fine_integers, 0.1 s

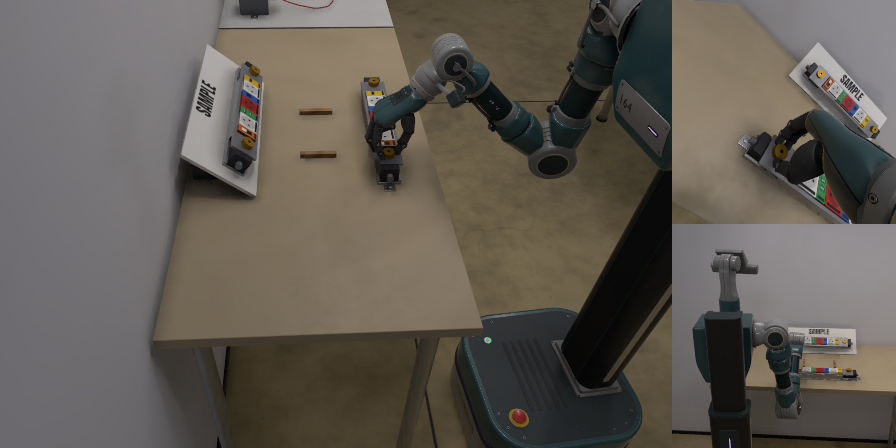R 419 -242 59, 0 0 -100, 100 2 0, 18, tips 14 30 124, 24 63 126, 6 63 125, -10 42 56, -22 41 51. Base. Camera 673 644 744, -11 -70 -70, -99 14 2
41915,-24193,5861,21969,22398,33,1751,1420,3018,12384,2439,6284,12572,597,6253,12534,-950,4198,5633,-2179,4148,5116,0,0,0

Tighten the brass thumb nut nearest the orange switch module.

41753,-24335,5611,21592,22796,-98,1968,1420,2818,12384,2439,6384,12572,597,6353,12534,-1006,4102,5730,-2156,4100,5242,-13,-6,2
